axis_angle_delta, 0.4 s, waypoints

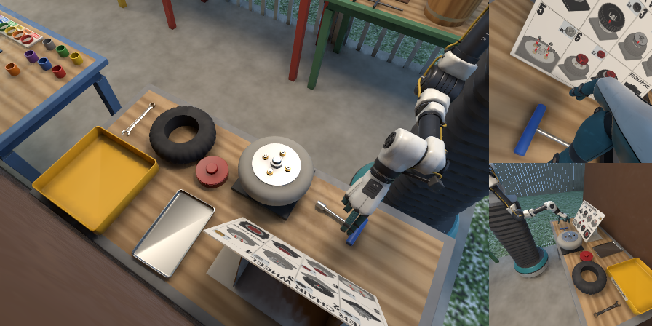R 527 -333 104, 0 0 -100, 96 -29 0, 96, tips 15 -12 123, 24 104 125, 7 106 125, -10 40 66, -21 39 59. Base. Camera 926 -480 887, -46 -22 -86, -42 91 -1

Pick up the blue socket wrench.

position: -0.4 -0.4 -4.2; rotation: 0.69 0.27 0.67 0.3; gripper: 7.3; thumb: 0.0 1.7 0.2; index: 0.0 -1.2 0.1; middle: -0.1 -1.2 0.0; ring: 0.0 0.0 0.0; little: 0.0 0.0 0.0
base: 0.0 0.0 0.0
